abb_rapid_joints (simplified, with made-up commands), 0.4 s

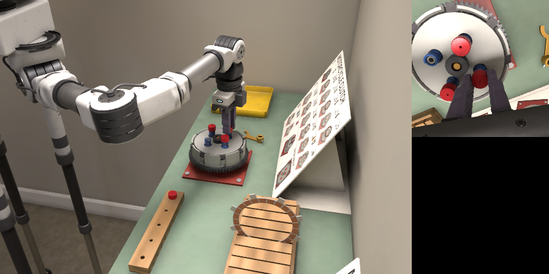R joints 38 94 -84 108 -84 94 -96, 699 131 117, 0 0 -100, 23 97 0, 20. Torso joints 642. Base. Camera 895 -813 685, -23 82 -53, 97 25 -3
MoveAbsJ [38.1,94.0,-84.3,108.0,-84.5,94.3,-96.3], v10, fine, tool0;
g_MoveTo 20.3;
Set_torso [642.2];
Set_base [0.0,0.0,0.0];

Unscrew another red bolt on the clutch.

MoveAbsJ [37.8,92.8,-83.4,107.9,-85.0,95.7,-149.6], v20, fine, tool0;
g_MoveTo 34.3;
Set_base [-0.1,-0.1,0.0];
